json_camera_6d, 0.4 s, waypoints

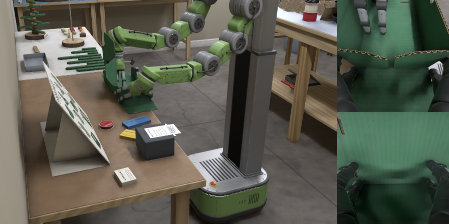R -259 -130 1961, -7 92 38, 38 38 -84, 118, tips 18 -68 147, 18 66 147, -18 67 147, -18 -67 147. L -159 -81 1840, -30 26 92, 93 -13 34, 126, tips 18 80 141, 18 -89 138, -18 -75 144, -18 78 143. Base. Camera 1574, 1 -91 -42
{"right": {"position": [-0.259, -0.130, 1.961], "rotation": [0.921, -0.085, 0.380, 0.382, 0.377, -0.843], "gripper": 0.118, "thumb": [0.018, -0.068, 0.147], "index": [0.018, 0.066, 0.147], "middle": [-0.018, 0.067, 0.147], "ring": [-0.018, -0.067, 0.147]}, "left": {"position": [-0.159, -0.081, 1.840], "rotation": [-0.208, -0.957, 0.204, 0.930, -0.129, 0.345], "gripper": 0.126, "thumb": [0.018, 0.080, 0.141], "index": [0.018, -0.089, 0.138], "middle": [-0.018, -0.075, 0.144], "ring": [-0.018, 0.078, 0.143]}, "base": [0.000, 0.000, 0.000]}

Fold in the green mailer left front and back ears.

{"right": {"position": [-0.256, -0.111, 1.967], "rotation": [0.921, -0.085, 0.380, 0.385, 0.347, -0.855], "gripper": 0.104, "thumb": [0.018, -0.040, 0.150], "index": [0.018, 0.055, 0.149], "middle": [-0.018, 0.068, 0.147], "ring": [-0.018, -0.067, 0.147]}, "left": {"position": [-0.161, -0.081, 1.839], "rotation": [-0.214, -0.959, 0.185, 0.934, -0.145, 0.328], "gripper": 0.126, "thumb": [0.019, 0.061, 0.149], "index": [0.018, -0.065, 0.147], "middle": [-0.018, -0.050, 0.151], "ring": [-0.018, 0.053, 0.150]}, "base": [0.000, 0.000, 0.000]}
